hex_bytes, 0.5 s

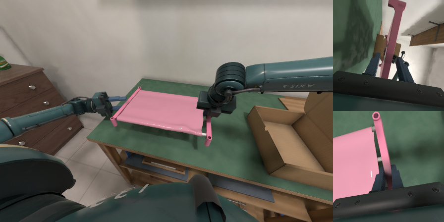R 170 311 329, 10 91 40, 97 1 -26, 15. L -195 321 413, 99 -1 12, -1 -100 0, 40. Base. Head 15 42. Camera 433, 0 67 74, 100 0 0

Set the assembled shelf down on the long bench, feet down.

800800800800800800FFF7F88026A0800800800A3B800800800800800
